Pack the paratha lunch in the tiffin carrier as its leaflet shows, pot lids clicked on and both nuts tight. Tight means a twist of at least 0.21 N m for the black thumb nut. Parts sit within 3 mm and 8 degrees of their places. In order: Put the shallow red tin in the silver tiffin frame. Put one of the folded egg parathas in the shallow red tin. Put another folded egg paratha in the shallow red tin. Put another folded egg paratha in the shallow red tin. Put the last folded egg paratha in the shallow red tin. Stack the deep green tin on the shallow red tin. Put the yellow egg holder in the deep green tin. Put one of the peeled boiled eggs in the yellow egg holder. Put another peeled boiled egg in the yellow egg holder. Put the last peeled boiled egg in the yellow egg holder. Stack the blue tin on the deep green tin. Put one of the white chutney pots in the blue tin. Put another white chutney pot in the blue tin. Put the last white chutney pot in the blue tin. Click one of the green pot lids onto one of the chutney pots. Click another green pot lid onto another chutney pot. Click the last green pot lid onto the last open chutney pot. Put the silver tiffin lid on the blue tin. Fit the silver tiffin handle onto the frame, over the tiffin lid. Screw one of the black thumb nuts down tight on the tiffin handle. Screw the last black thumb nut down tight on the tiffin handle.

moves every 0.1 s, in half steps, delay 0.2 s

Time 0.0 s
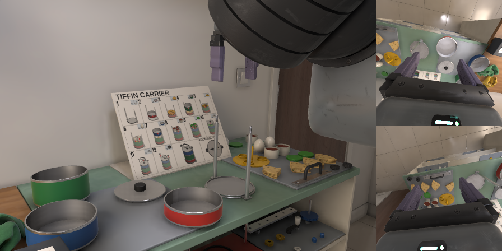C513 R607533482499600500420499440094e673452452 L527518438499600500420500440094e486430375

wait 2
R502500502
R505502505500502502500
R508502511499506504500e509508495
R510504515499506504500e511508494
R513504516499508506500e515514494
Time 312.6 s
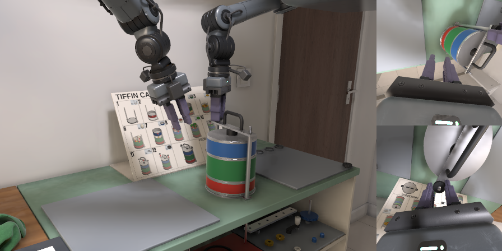C513 R524556504499600500456500410029e581459542 L497551464533593518581462544024e443448396

hold
R500500500500504500500
hold
hold
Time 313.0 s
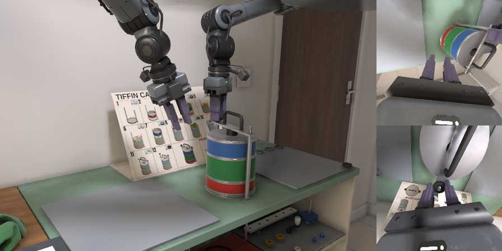C513 R525556504499600500447500415029e581460542 L497551464533593518581462544024e443448396

R500500500500500500515
R500500500500500500505
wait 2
R500500500500488500500
R498500500500468500500
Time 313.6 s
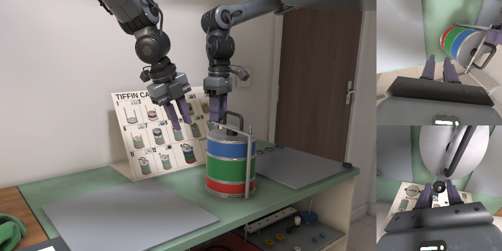C513 R525556504499600500447500415044e581460542 L497551464533593518581462544024e443448396

R498500500500466500500
R500500500500482500500
hold
hold
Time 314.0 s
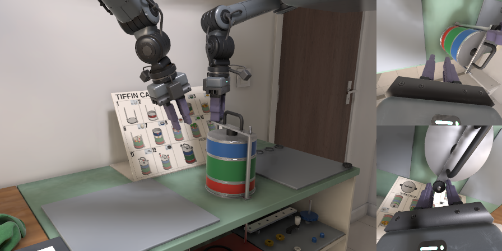C513 R524556504499600500464500407034e580459542 L497551464533593518581462544024e443448396

R500500500500500500466
hold
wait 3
R500500500
hold
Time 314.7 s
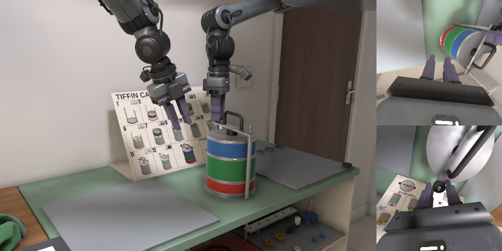C513 R524556504499600500465500406029e580459542 L497551464533593518581462544024e443448396

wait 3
R500500500500506500500
R500500500500514500500
R500500500500528500500
R500500500500542500500e504506499
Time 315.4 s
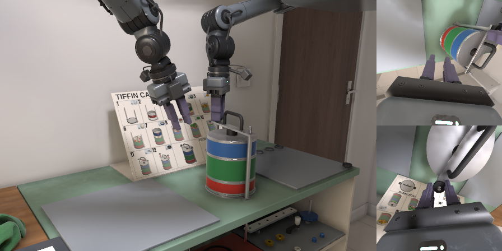C513 R524556504499600500463500407029e581459542 L497551464533593518581462544024e443448396

R500500500500538500500e502504500
hold
R500500500500504500500
hold
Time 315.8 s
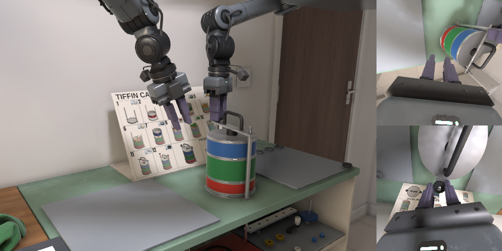C513 R524556504499600500441500419028e581460541 L497551464533593518581462544024e443448396

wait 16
R500500500500500500514
R500500500500500500508
hold
hold
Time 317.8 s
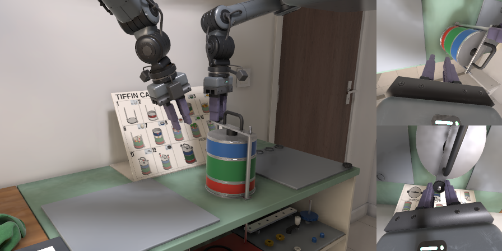C513 R524556504499600500441500420028e581460541 L497551464533593518581462544024e443448396

R500498500
R500492500500496500500
R502486500500488500500
R502486500500476500500e494470503
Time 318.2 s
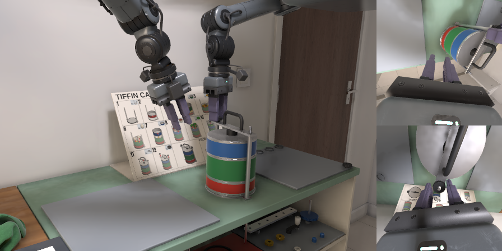C513 R524555504499600500441500419036e581460542 L497551464533593518581462544024e443448396

R500488500500462500500e488458502
R498492500500446500500e488466500
R500498500500430500500e492476499
R500500500500416500500e490474498
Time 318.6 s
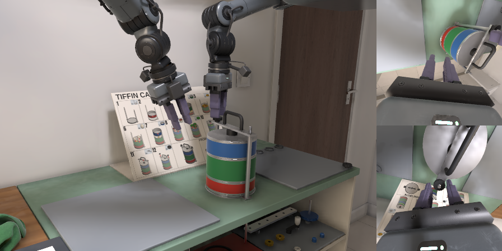C513 R524552504499600500461500408036e579453542 L497551464533593518581462544024e443448396

R500500500500408500500e492480497
R500500500500404500500e496486499
R500500500500404500500e493480497
R500500500500404500500e487474494
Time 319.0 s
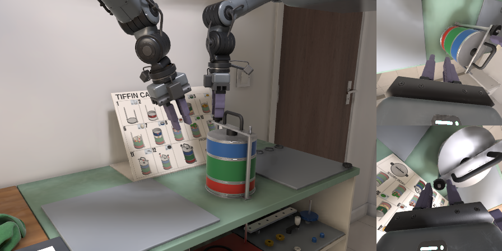C513 R525552504499600499526500403036e578448542 L497551464533593518581462544024e443448396

R500498500500402500500e485470492
R502500500500402500500
R500500500500404500500
R500500500502404500500
